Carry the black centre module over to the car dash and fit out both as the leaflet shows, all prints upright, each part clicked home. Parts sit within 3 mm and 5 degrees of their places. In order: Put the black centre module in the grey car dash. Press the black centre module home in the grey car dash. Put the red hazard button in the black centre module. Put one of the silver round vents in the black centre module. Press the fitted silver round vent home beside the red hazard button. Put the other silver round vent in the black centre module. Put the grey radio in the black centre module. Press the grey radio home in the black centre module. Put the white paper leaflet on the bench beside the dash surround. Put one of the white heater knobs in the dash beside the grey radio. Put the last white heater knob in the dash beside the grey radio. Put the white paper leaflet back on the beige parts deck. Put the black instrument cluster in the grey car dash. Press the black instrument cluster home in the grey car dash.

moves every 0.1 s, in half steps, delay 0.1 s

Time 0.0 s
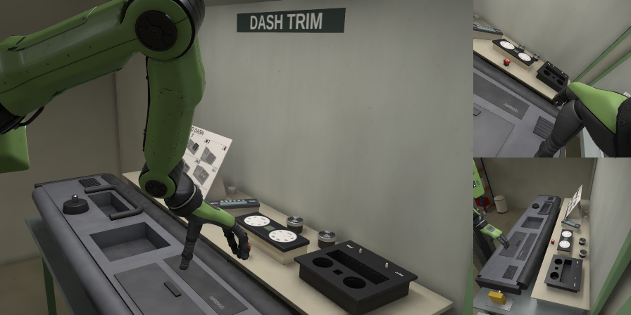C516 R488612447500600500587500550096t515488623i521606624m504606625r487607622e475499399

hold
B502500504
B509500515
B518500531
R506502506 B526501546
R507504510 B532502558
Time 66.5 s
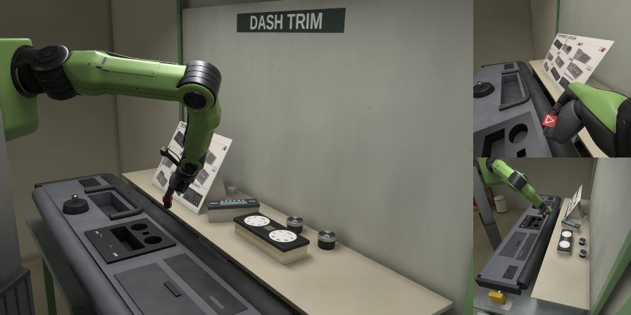C516 R445628575450586502509502600011t515528624i515563625m506545563r489543555e478531504

R469482491500462500500
R469482491501464501500
R469480491501464501500
R469480488500462503500
R470480487500462503500
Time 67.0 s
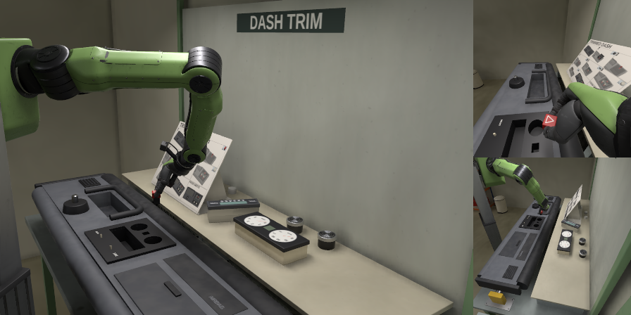C516 R438623572451586488478501598011t515528624i515563625m506545563r489543555e479525513

R472482488501466501500
R475482488501470501500
R480484488500474503500
R485486490500480503500
R489492494499486501500
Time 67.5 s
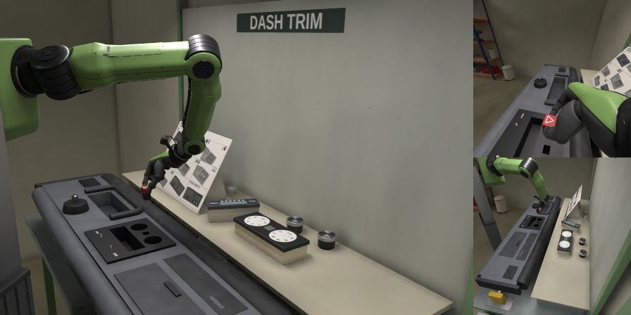C516 R431618568456586473448500586011t515528624i515563625m506545563r489543555e478518525

R492496497499492501500
hold
R500498500500498500500
R500498500
hold
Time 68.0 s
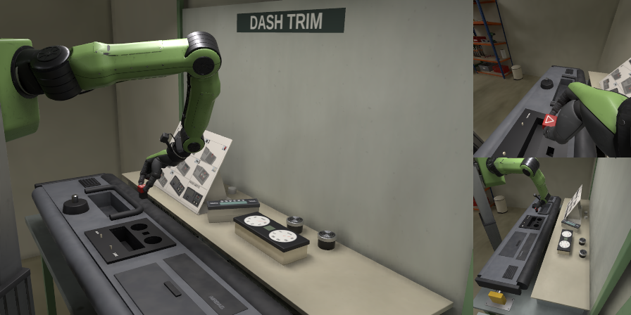C516 R430617568457585470443500582011t515528624i515563625m506545563r489543555e477517527

hold
hold
hold
R501502499503504500500
R504504496504506501500
R504504496
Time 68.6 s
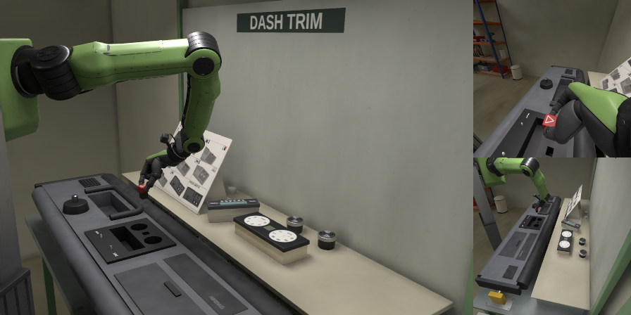C516 R430618568456585472445499584011t515528624i515563625m506545563r489543555e478518525

R503502497501502501500
hold
R499500501
hold
hold
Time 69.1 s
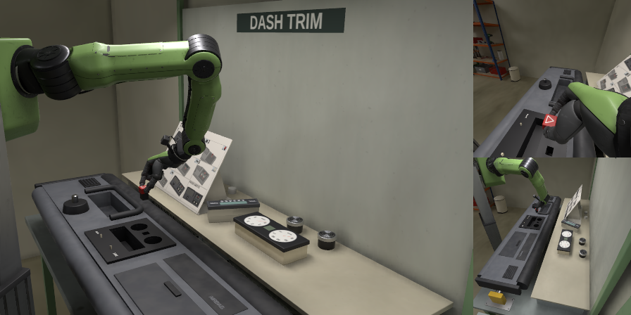C516 R430618567455585473446498584011t515528624i515563625m506545563r489543555e478519524

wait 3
R500504500
R500516500e500516500
R500532500e500532500
R499544501e500542500
R499554501e500548497
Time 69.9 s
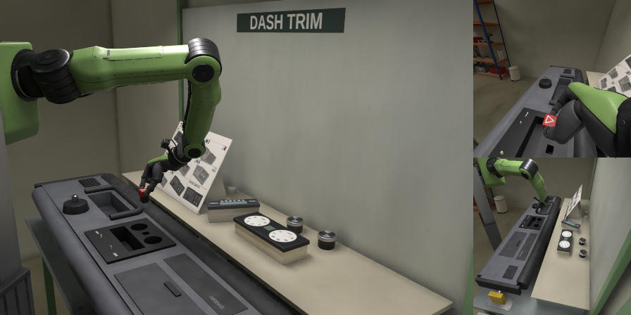C516 R430623567455585473446498584011t515528624i515563625m506545563r489543555e478525524

R499556501e500548497
R500554503e501546499
R499550504e500544500
R499548504e500544500
R499544504e500544500
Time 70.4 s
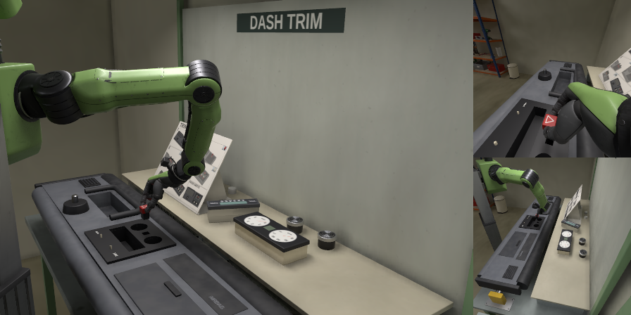C516 R430637567456586474446498584011t515528624i515563625m506545563r489543555e478538523

R499534504e499540501
R500518503
hold
R499498499t502519495
hold
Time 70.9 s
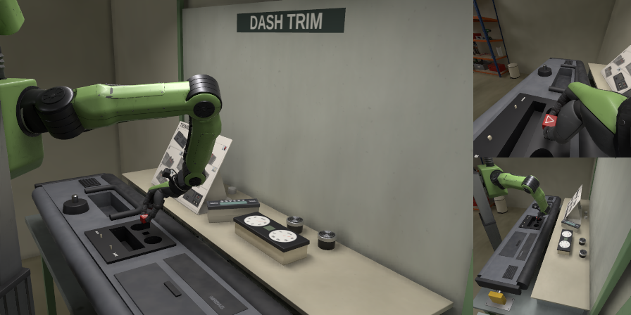C516 R431642567455585473446498584011t515528624i515563625m506545563r489543555e478543524

hold
hold
hold
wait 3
R500502500
R500504500
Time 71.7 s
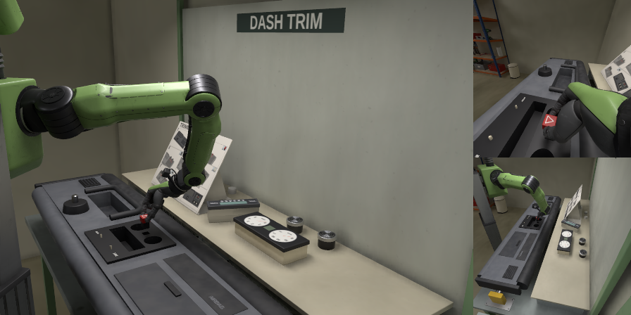C516 R430642567455585473446498584011t515528624i515563625m506545563r489543555e478543524

R499506501
R499506501
R500506500
R500506500
R500508500
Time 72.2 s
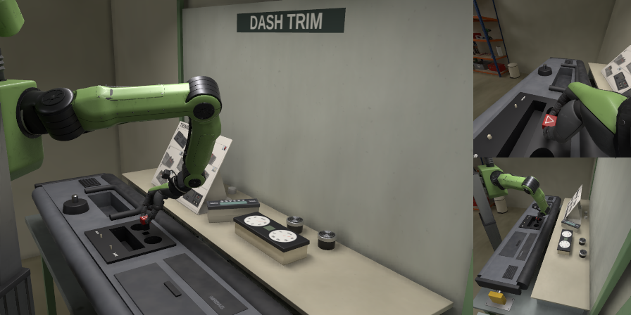C516 R430644567455585473446498584011t515528624i515563625m506545563r489543555e478545524

R500508500
R500510500
R499510501
R499510501
R500510500
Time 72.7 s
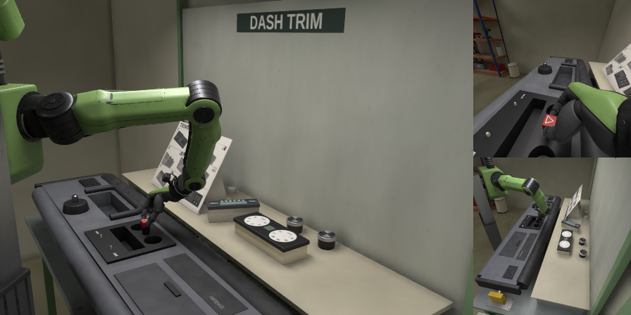C516 R430646567455585473446498584011t515528624i515563625m506545563r489543555e478547524

R500510500
R500510500
R500510500
R500508500
R499508499
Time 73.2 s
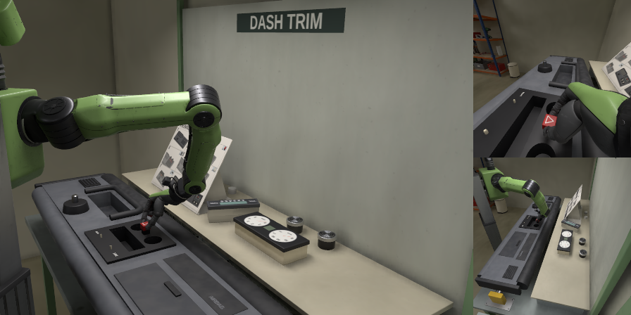C516 R430649567455585473446498584011t515528624i515563625m506545563r489543555e478550524

R497508500
R499508501
R500508500
R500506500
R500506500
